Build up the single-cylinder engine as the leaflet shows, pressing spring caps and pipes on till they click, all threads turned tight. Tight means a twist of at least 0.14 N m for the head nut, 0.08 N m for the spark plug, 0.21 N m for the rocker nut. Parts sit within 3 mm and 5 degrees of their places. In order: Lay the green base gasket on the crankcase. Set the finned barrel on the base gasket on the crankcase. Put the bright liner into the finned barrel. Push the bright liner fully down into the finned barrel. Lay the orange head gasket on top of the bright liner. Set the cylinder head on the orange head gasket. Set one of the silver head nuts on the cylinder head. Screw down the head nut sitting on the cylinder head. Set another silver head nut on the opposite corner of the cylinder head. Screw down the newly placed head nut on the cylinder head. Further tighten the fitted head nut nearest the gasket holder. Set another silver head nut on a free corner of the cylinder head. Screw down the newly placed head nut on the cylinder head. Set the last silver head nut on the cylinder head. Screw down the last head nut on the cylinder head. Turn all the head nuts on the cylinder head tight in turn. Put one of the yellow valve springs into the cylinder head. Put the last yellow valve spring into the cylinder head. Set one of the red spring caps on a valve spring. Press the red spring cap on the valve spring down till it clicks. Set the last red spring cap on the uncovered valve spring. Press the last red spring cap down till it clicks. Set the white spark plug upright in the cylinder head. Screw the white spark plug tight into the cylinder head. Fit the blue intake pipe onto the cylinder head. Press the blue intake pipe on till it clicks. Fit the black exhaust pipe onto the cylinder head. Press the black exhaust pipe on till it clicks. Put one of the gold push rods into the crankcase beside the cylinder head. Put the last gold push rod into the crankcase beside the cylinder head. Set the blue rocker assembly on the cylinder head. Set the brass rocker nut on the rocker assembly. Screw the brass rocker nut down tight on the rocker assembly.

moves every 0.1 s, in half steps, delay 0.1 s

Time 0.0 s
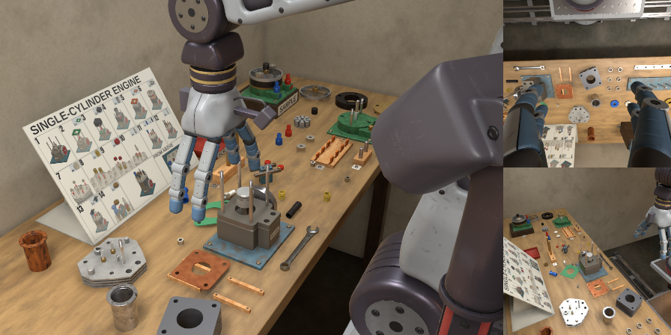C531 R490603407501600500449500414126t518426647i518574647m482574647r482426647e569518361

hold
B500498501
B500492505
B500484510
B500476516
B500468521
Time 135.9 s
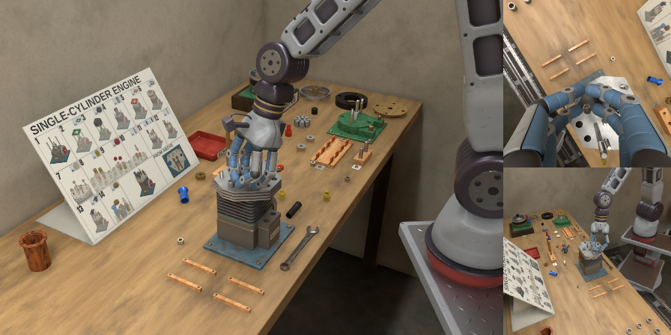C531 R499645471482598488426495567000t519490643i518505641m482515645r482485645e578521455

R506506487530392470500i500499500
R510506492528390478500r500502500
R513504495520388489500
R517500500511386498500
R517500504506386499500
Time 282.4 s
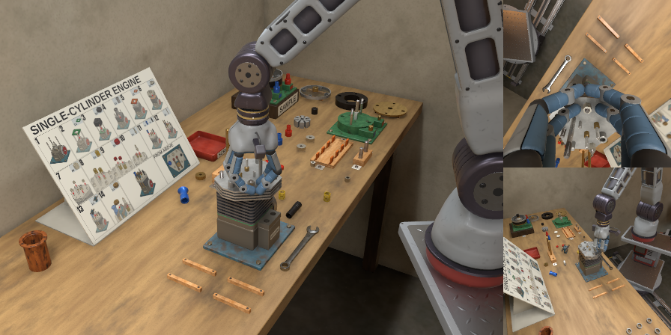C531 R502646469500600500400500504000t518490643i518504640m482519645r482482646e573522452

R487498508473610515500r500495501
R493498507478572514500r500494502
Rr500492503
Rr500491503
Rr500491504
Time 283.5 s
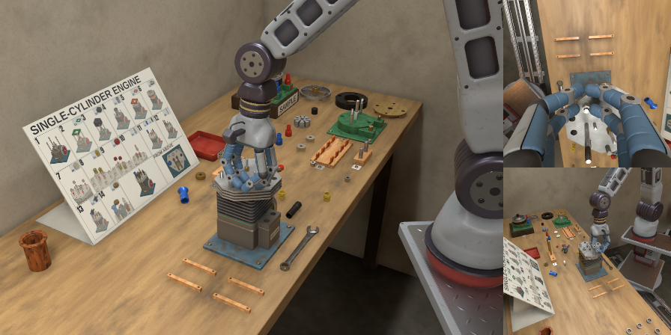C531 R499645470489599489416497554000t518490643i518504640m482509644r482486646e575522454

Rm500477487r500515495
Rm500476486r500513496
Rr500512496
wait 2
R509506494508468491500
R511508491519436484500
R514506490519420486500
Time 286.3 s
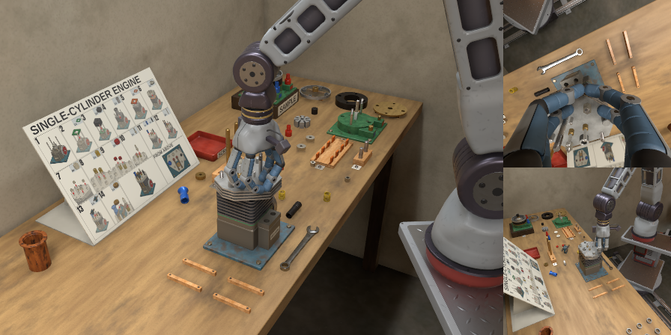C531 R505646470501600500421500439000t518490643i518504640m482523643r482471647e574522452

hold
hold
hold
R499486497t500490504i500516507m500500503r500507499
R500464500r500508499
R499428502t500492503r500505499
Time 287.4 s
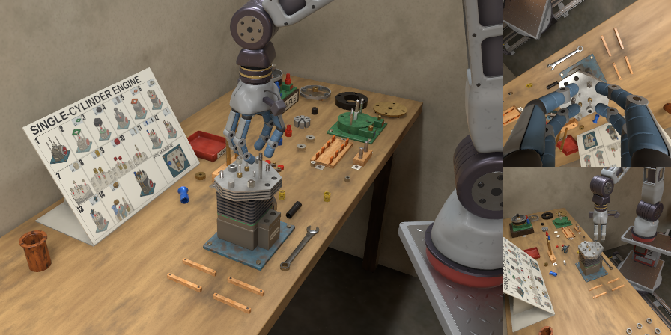C531 R502626480500600499408500461023t518480646i518520647m482520647r482481647e581520453

R470522610501578498500
R474524601500572500500
R480544574500552500500
R489560544502532501500
R495562518
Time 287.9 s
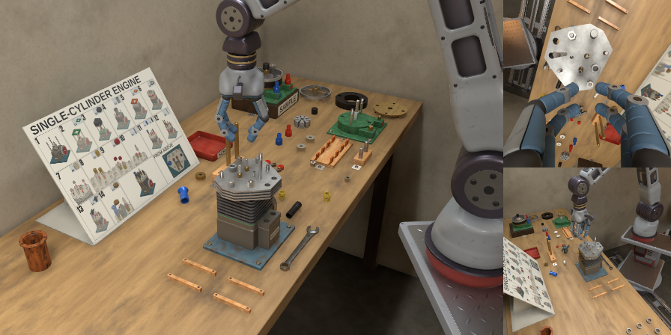C531 R497634501501600499401501512024t518481646i518520647m482520647r482480647e569526464

R498550506
R500528500
R501510498500500500500
hold
hold
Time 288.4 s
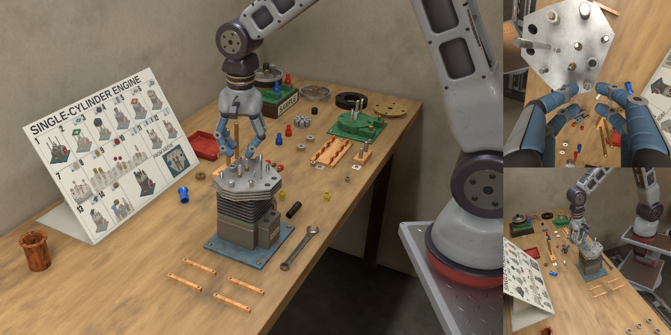C531 R497642503500600499401500516024t518481646i518520647m482520647r482480647e566527466

R497504501500492500500
R496512499500486500500
R496516499500488500500
R498516499
R500512500
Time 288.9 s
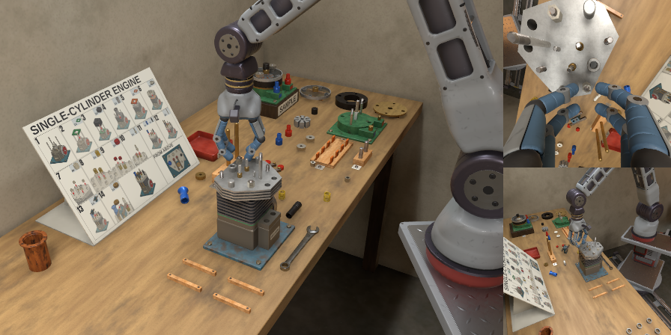C531 R496645503500600499400500509024t518481646i518520647m482520647r482480647e564528467

hold
hold
hold
Rt500503500i500497500m500497500r500504500
Rt500505500i500495500m500495500r500505500
Rr500505500
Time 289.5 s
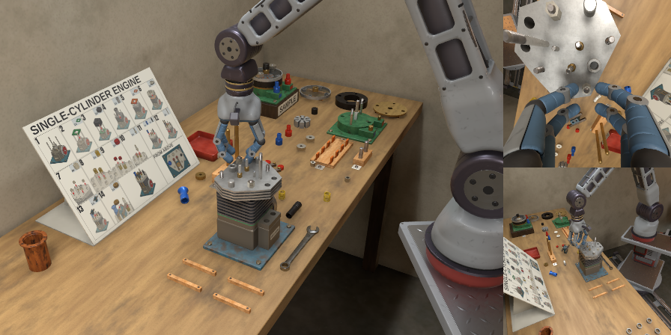C531 R496646503500600499400500509019t518483646i518518647m482518647r482483647e564528467

Rt500505500i500495500m500495500r500506500
Rt500505500i500495500m500495500r500505500
Rt500505500i500495500m500495500r500506500
Rt500499500i500495500m500495500r500506500
Ri500500499m500495500r500506500
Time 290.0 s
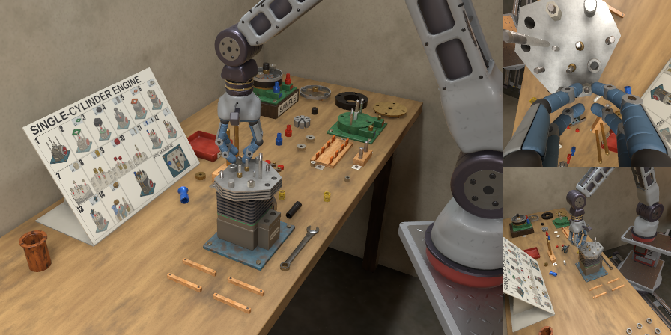C531 R496646503500600499400500509010t518487647i518513647m482512647r482490647e564528467

Ri500500499m500495500r500506500
Rm500495500
Rt500510497i500486495m500488495r500512494
Rt500527485i500462477m500465475r500535474
Rt500540471i500448454m500451451r500549449
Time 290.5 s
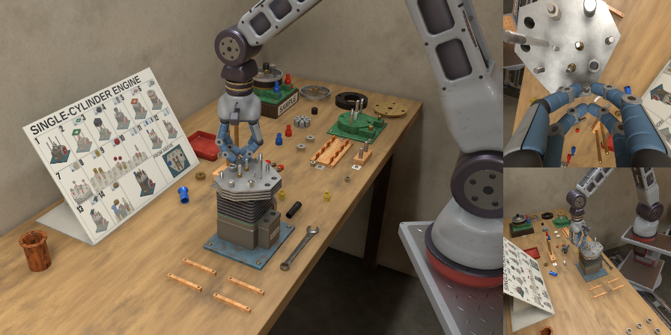C531 R496646503500600499400500509006t518489646i518511646m482505645r482496645e564528467

Rt500542466i500446446m500449444r500551443
Rm500450446
Rm500450447r500550445
Rt501540468
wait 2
R493498500500468500500
R488498499500438500500
R487498498500426500500
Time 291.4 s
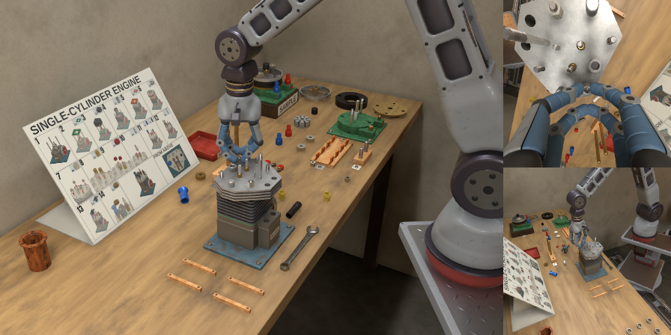C531 R495646503500600500401500487005t520489645i518511645m482505645r482497645e563529467

R488498496500424500500
R489498495500424500500t497540469
R490498493499424502500
R491498492493424507500
R491500492489422509500
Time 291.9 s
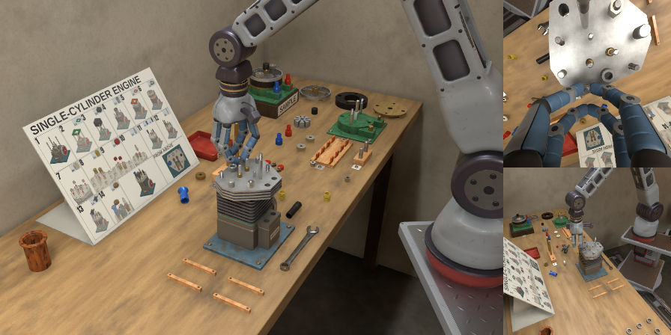C531 R493646502500600499426499433005t518489645i518511645m482505645r482497645e562529467

R491500492490424508500
R492498490495426504500
R494500491499438502500
R494500491499450502500
R496500492500460500500
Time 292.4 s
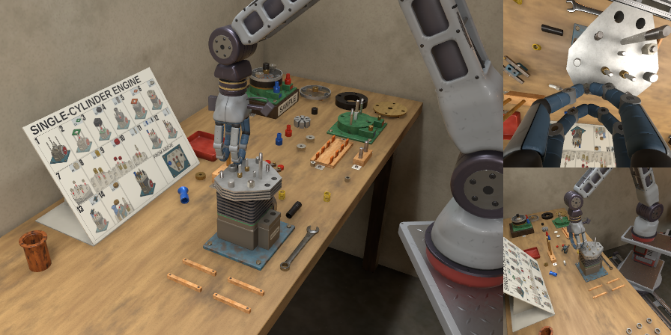C531 R491646499499600492483492402005t517490645i518511646m482505645r482497645e561530468

R496500492500464500500
R496500495500472500500
R496500495497480501500
R498500496498488499500
R497500498500496500500
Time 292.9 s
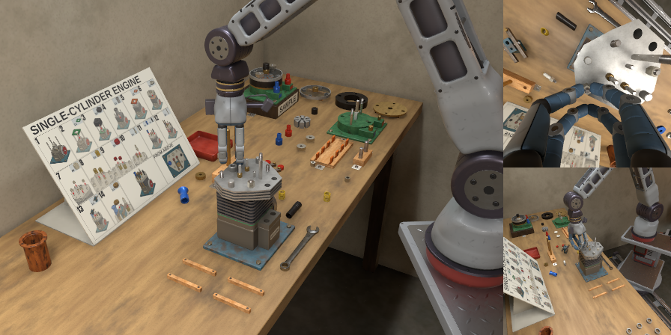C531 R491646498501600491506491401005t517490645i518511646m482505645r482497645e560530468

hold
hold
Rt501532480i500453463m500457464r500543462
R497498498499504502500t500512495i500481491m500482491r500518490
Rt500499500i500500501m500499500r500501500
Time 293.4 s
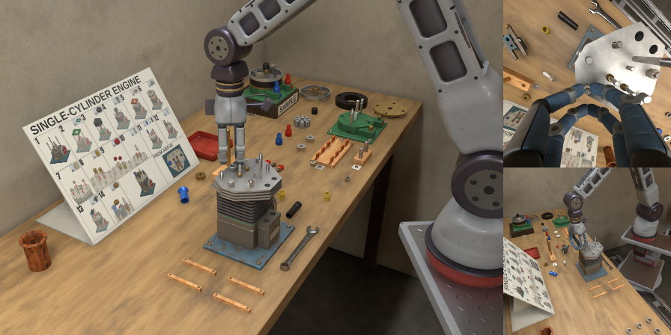C531 R491646498501600492506492401006t518489645i518511646m482505645r482496645e560530468

R498500499500504500500i500501500m500500499r500499500
R498500499498506499500t499500499m500500499
R500502500498510499500i500500499m500500499r500500499
R501502503500520500500t500499499i500502499m500501499r500499499
R501500506500534500500t500494500i500507500m500508500r500492500
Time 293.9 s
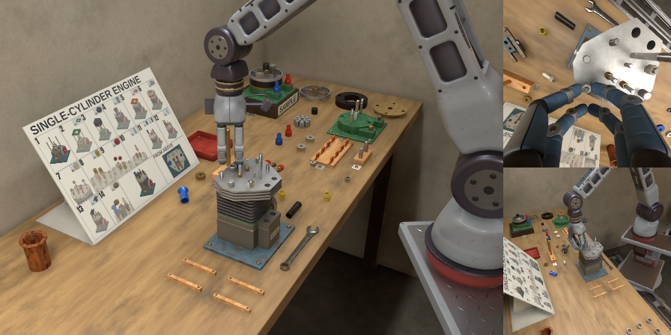C531 R491646498500600491498491400011t517486645i518513646m482508645r482494646e560530468

R503500509500570500500t501491501i500508500m500511501r500488501
R507500515501602498500t501491501i500505500r500488501
R508500513508612496500i500504501
R508502510512608489500t501499500i500504501
R507500505511576491500t500499500i500504501m500502500
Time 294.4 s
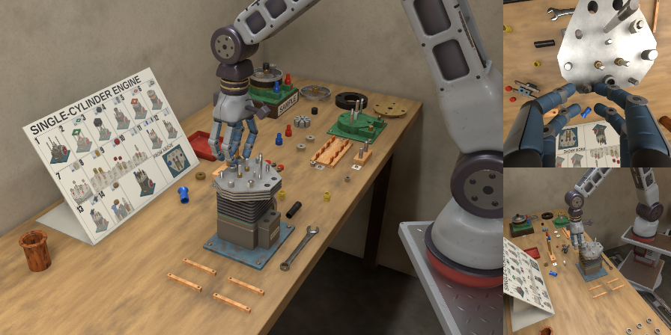C531 R493646502500600499421499438028t518476646i518520646m482519646r482481647e562529467

R503502502505536496500t500514496i500483494m500483493r500518493
Rt500526489i500464481m500464480r500536480
Rt500535481i500453468m500455468r500545468
Rt500492503i500508503m500510505r500490505
Ri500508504m500508506r500493506
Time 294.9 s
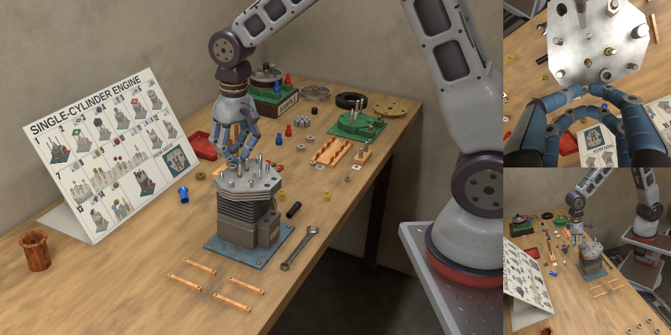C531 R493646502500600500417500445010t518485644i518511644m482506642r482493642e562529467

Rt500492504m500506506r500494506
Rm500501503r500499503
Rm500497501r500503501
Rm500496500r500505500
Rm500495500r500506500
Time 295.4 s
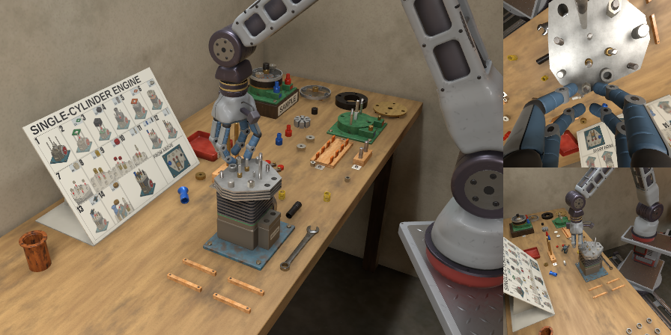C531 R493646502500600500417500445022t518479647i518517646m482509647r482492647e562529467

Rm500495500
Rt500513495i500483493m500484492r500517491
Rt500531485i500459475m500462472r500539471
Rt500543471i500447453m500450447r500551446
Rt500538472i500450452m500449444r500551443
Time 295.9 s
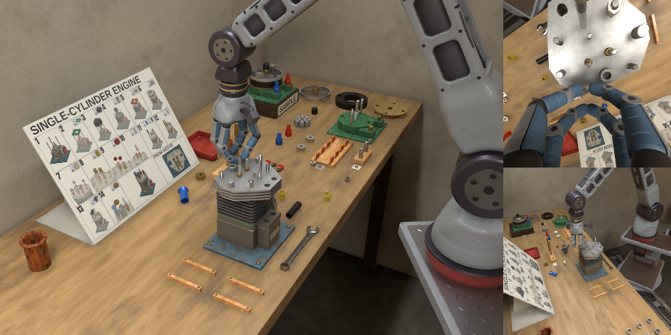C531 R493646502500600500417500445005t518488644i518510644m482504645r482496645e562529467

Ri500450452m500449445r500551444
Rm500450446
Rr500551445
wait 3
R500496500
hold
hold
R497496498497476501500
R496496495495450504500
R495496494493438507500
R495496494490438508500
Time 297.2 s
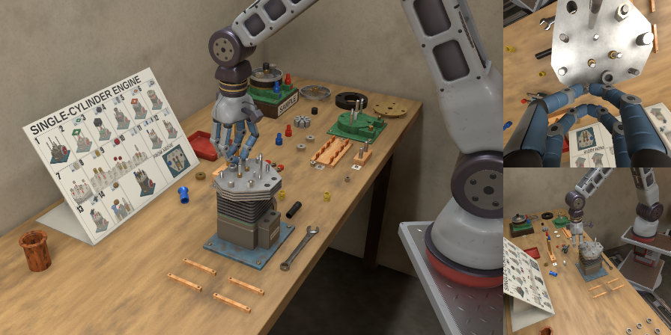C531 R492646501498600497435496424005t518488644i518510644m482504645r482496645e562529467

R495498494492440504500
R496498492496440502500
R496496492497446501500
R497498493498454499500
R497498493500460500500
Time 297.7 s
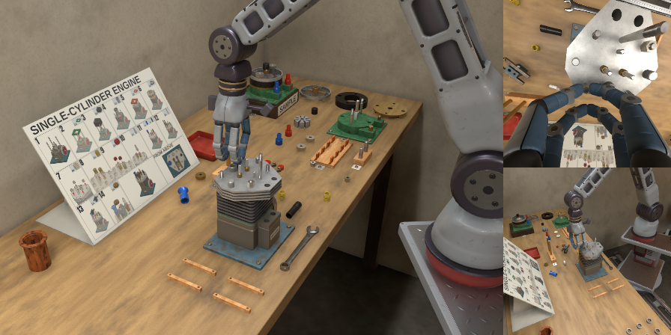C531 R491646499499600491480491402005t518489643i518510644m482504645r482496645e561530468

R499496494500464500500
R499496494500472500500
R499498497500480500500
R499498497498488499500
Rt500536474i500449450
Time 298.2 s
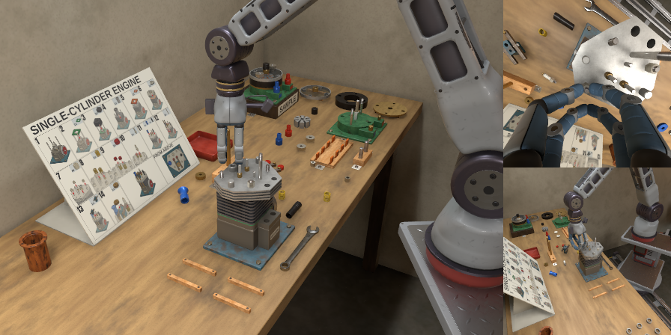C531 R491646498500600491503491400005t518489643i518510644m482504645r482496645e560530468

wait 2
Rt500520489i500468480m500468478r500533477
Rt499500500i500499500m500499500r500501500
Rt500499500i500500501m500500501r500500501
Ri500501500m500500499r500500499
Rt500500499m500499499r500500499
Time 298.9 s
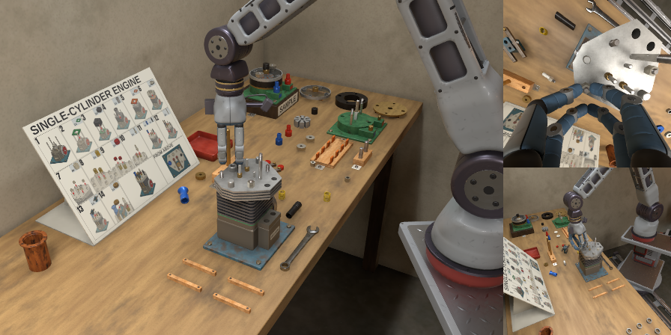C531 R491646498501600491503491400010t518486644i518512646m482507646r482494647e560530468

R500500500i500500499m500500499
Rt500496499i500504499m500504499r500496499
Rt500492501i500508500m500509500r500492500
Rt500490503i500508501m500512501r500488501
Rt500493503r500489501
Rt500498502m500507501
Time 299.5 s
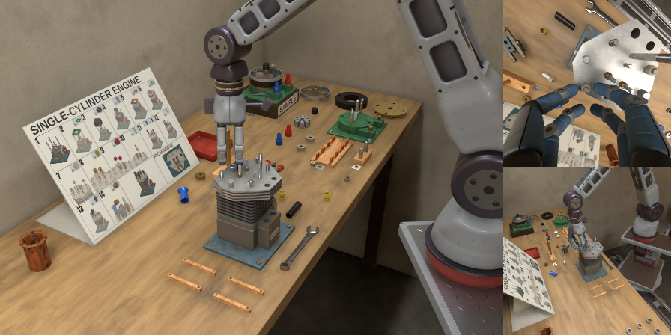C531 R491646498501600491503491400026t518477645i518519645m482516646r482485646e560530468

Rt500501501i500501501r500496500
Rt500502500
Rt500502500
Rt500502500
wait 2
R500480500i500499500m500499500r500501500
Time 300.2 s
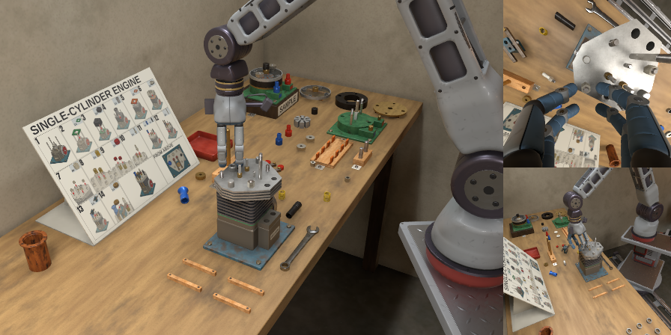C531 R491645498501600491503491400026t518479647i518521647m482521646r482479646e560530468

R501460498502502501500t500506498i500491497m500491497r500509497
R506446487502514501500t500501500i500499500m500499500r500501500
R512446472503530499500t500506499i500492498m500492498r500508498
R526446445504554498500t500498501i500504502m500504502r500496502
R538446424507576497500i500503501r500497501
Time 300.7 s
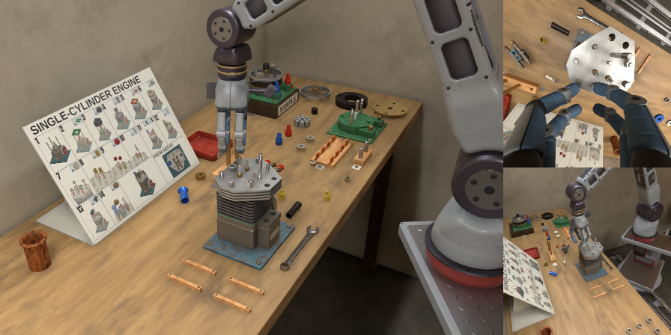C531 R494633492499600493482493402016t518483646i518515645m482515645r482485645e569525462

R543444413507588497500
R541448412505590496500
R536472423503578495500m500501500
R529504440503564495500
R517554465502540497500
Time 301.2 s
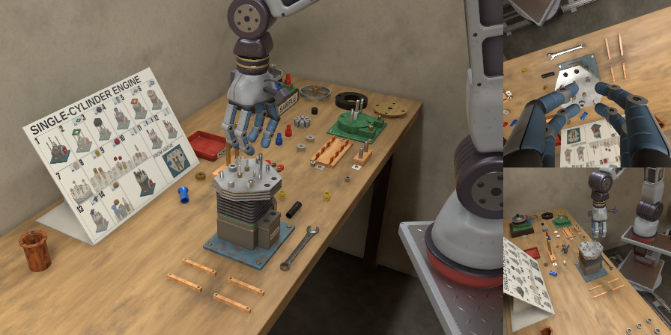C531 R504626471500600500419500441023t518480647i518520647m482520647r482480647e585519450

R507586483500520500500
R502586494498506499500
R501558498
R500530500
R500510500
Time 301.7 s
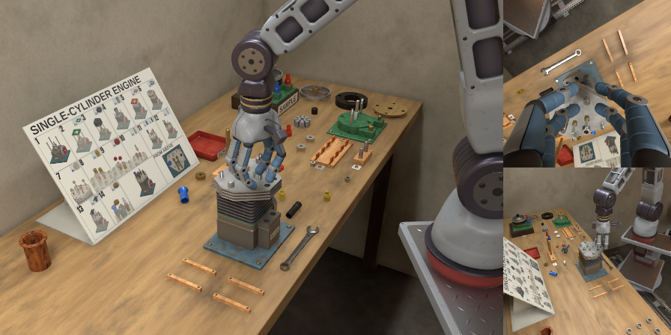C531 R505641470501600500417501445023t518480647i518520647m482520647r482480647e577521452

hold
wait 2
R502510501
R502518501500498500500
R500522500
R500518500
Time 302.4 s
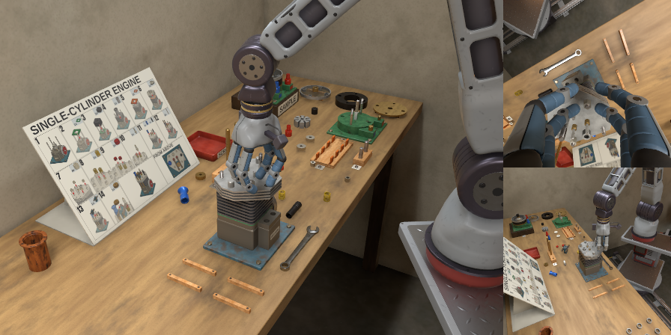C531 R505644470501600500417501444023t518480647i518520647m482520647r482480647e575521452

R500512500
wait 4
R500502500
hold
Rm500501500
R500502500
hold
hold
R500502500500502500500t500503500i500496500m500497500r500503500
R498502499500508500500t500505500i500495500m500496500r500504500
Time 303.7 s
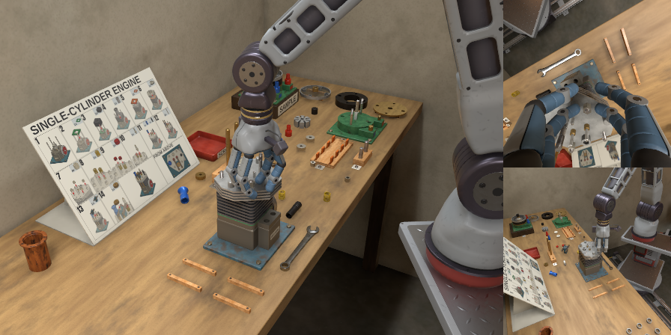C531 R505646470501600500417500444023t518481647i518519647m482520646r482481646e574522452

R497502498500518500500i500495500
R495502497500536500500t500505500i500495500m500496500r500504500
R489502498500568500500t500505500i500495500m500496500r500504500
R485502497497600501500m500496500r500504500
R483500500489614502500t500503499i500494498m500496499r500505499
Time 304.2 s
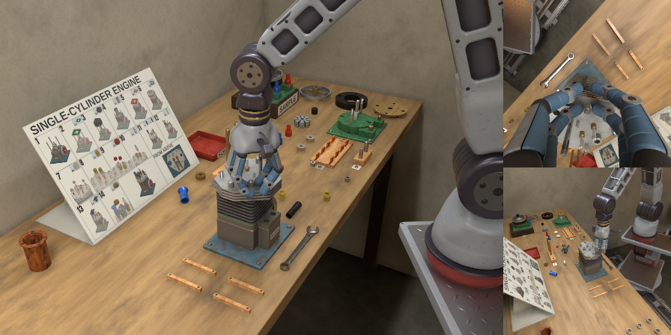C531 R503646469500600500401500488007t518488647i518512647m482514646r482486646e573522452

R485500504480616508500t500513493i500480489m500480490r500521490
R489498509473614518500t500522487i500468479m500467480r500533480
R492496512469612527500t500520488m500467480r500532480
R495496514474612531500t500512493i500482490m500475487r500523488
R497496515483610525500t500505497i500492496m500484493r500514494
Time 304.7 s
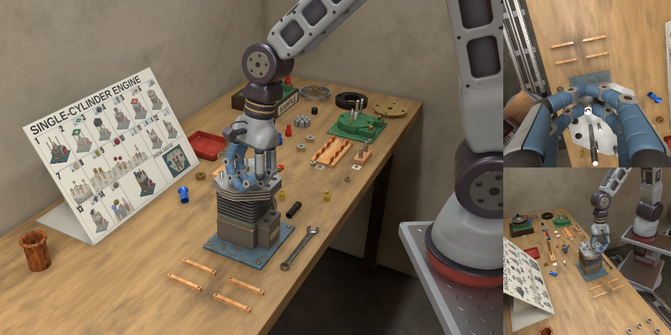C531 R499645471473596489447495585000t518494644i518504642m482512645r482490644e579520454

R496500512490592508500t500497500i500502501m500494498r500504499
R497502508494570491500t500494502i500507503m500498500r500500501
R495504507495558482500
R497504505496552481500t500506497i500493496m500486494r500514494
R497504505499532487500t500524486i500472481m500463477r500536477
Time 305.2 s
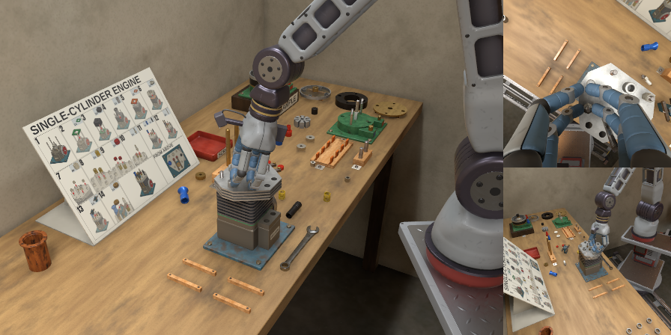C531 R498645474477597500499500600000t518489645i518504642m482514646r482488646e579520453

R499504502t500537472i500459462m500449454r500549455
Rt500532475i500462465m500451457r500548457
Rt500533474i500462464m500450455r500549456
Rt501532475i500463466m500452457r500547458
R500500500500498500500t501523485i500474481m500462473r500537474
R500500500502494501500t500503498i500498500m500486494r500512494
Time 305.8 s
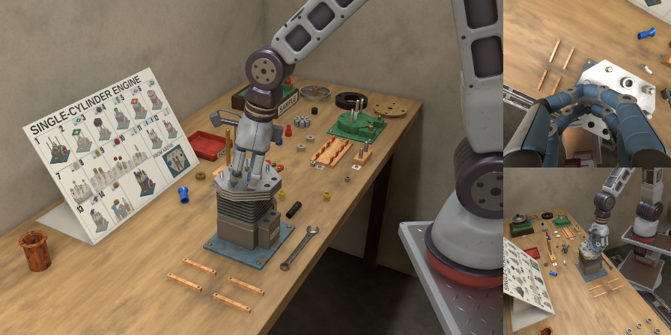C531 R498645474480598500503500600000t519493643i518501640m482511645r482490644e578521453

R501500498503482507500t500490503i500517506m500505501r500494501
R502500497502468511500t500489503i500517506m500508502r500491502
R503500495503454514500i500516506m500508502r500491502
R503500495501442516500i500515505m500507501r500492502
R505502493501436516500i500514505m500506501
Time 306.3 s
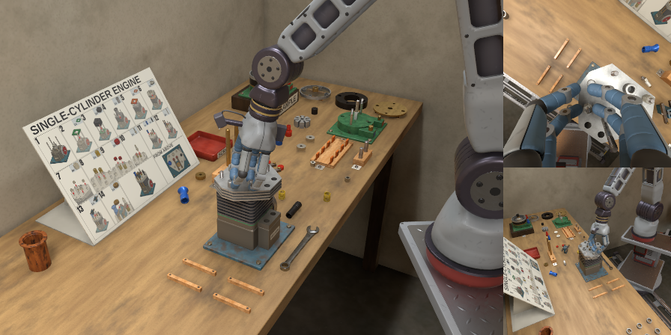C531 R498644473472596496477498597014t519482646i518511644m482518646r482483646e581520453

R503504492506422502500i500512504m500501500r500495502
R502508487517404483500i500510503m500498500
R502512487528394471500
R503516485532390468500i500503502r500501500
R510512492529388476500i500496499r500501500
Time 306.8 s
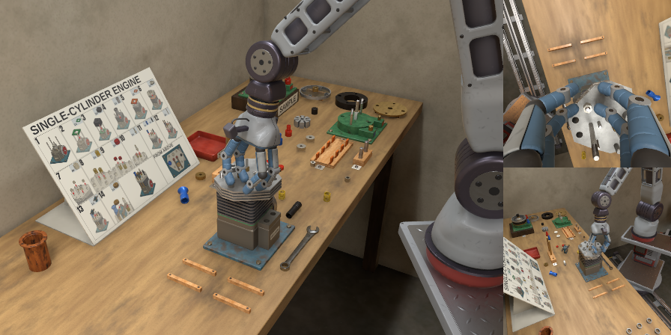C531 R500645470493599492410497543029t519481646i518526648m482518646r482479647e574522454

R515508496521386488500i500494498r500502500
R516506501512384496500i500493498
R517502504504384501500r500501501
R512502504500416500500i500498500r500501501
R506502502500460500500
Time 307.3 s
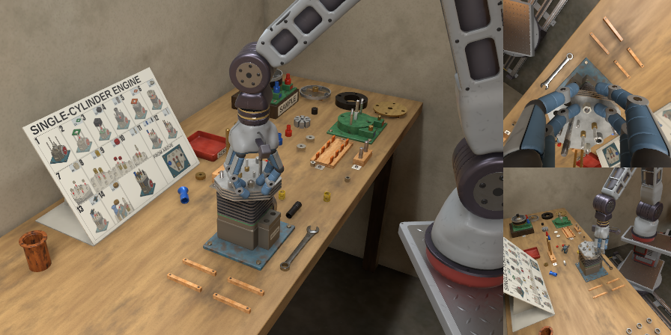C531 R504646470500600500413500451022t519481646i518519646m482518646r482482646e574522452

hold
hold
R498502499498504499500r500501500
R497502498498508499500t500503500i500496500m500496500r500504500
R497502498500520500500t500504500i500495500m500495500r500505500
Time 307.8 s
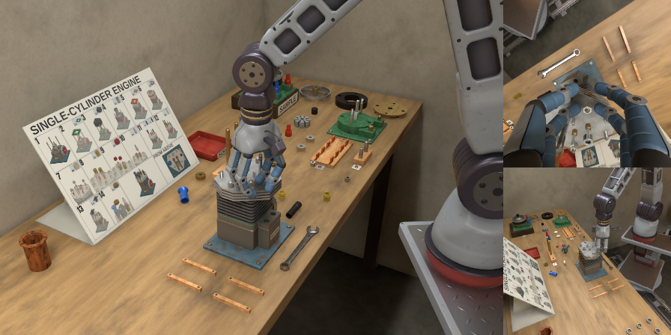C531 R504646470501600500414501449021t519481646i518518647m482518647r482483647e574522452

R495502497500536500500r500505500
R489502498499568502500t500504500i500495500m500495500r500504500
R484502499497598501500t500504500i500496500r500501500
R483500500488612504500t500499500i500499500m500499500r500501500
R485500504479614510500t500509496i500485493m500483493r500517493
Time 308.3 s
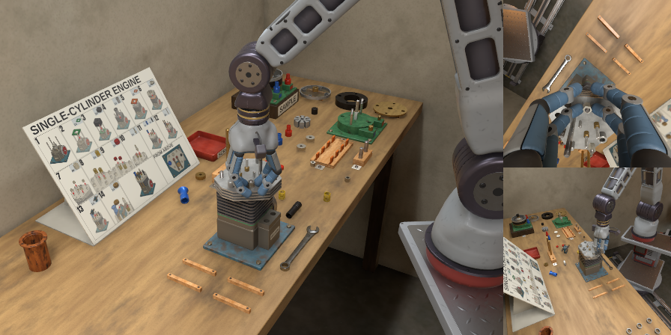C531 R502646469499600498401500512009t519487646i518512647m482513647r482486647e572522453

R489498509472612519500t500521489i500469481m500468481r500534481
R490498510469610527500t500531480i500458467m500455465r500545466
R494498513475612529500t500526483i500466473
R496498512481608524500t500519488i500474482m500462475r500537476
R496500509490590508500t500512492i500483489m500470483r500529484
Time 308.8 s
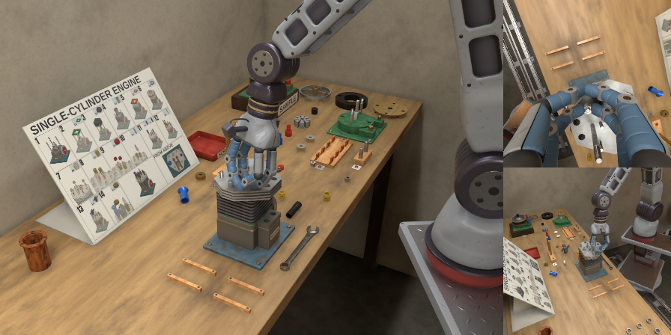C531 R499645471473596489448495585000t519493643i518502641m482512645r482490645e581520454

R494502508494570491500t500505496i500491495m500478489r500521490
R495504507496558481500t500498500i500501500m500487495r500512496
R495504507496550481500t500492502i500511504m500497499r500503500
R498504503498532489500r500503499
hold
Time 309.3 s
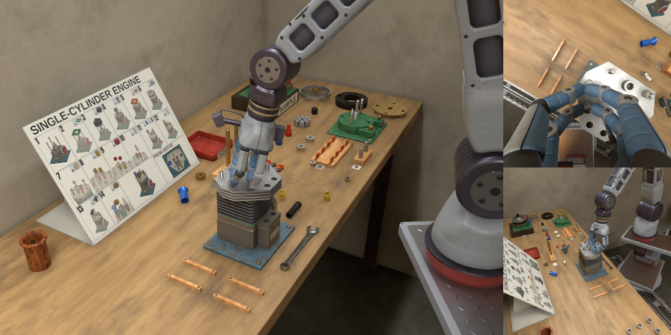C531 R498645474479598500503500600002t519486644i518504641m482513646r482488646e579520453

R500504500501502498500t500517492i500484491m500470484r500529484
Rt500533478i500465471m500452462r500547462
Rt500538471i500458458m500446448r500553447
Rt500532475i500461463m500448451r500551450
Rt500533475i500461463m500448450r500552449
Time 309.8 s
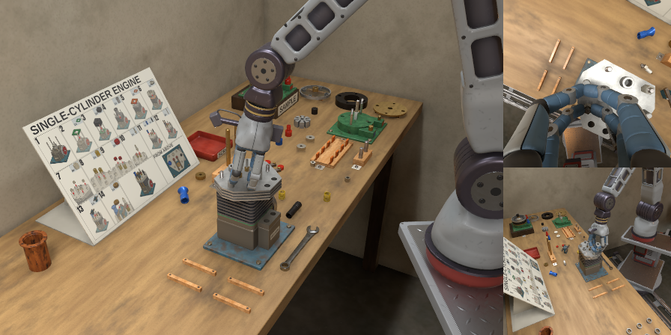C531 R498645474480598501504500600000t519493642i518501639m482511645r482490645e578521453

Rt500532476i500462465m500449452r500551451
R500500500500498500500t500523486i500472480m500459469r500541469
R498500499501492503500t500503499i500497500m500485492r500515492
R499500497503482507500t500490505i500516507m500505501r500494501
R502500497504470512500t500490505i500517507m500508502r500491502
R503500495501454516500i500516506m500508502r500491502
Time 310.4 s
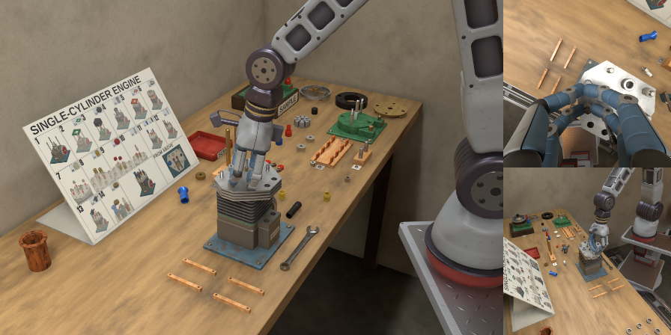C531 R498645473477597500495499600000t519488644i518504641m482514645r482488645e579520453

R505500493501440516500i500516506m500507502r500491502
R505502493501434516500i500515505m500505501
R503504492506422502500i500513504m500502500r500494501
R502508489517406483500i500511503m500499499
R502512487528394471500m500498499r500496501
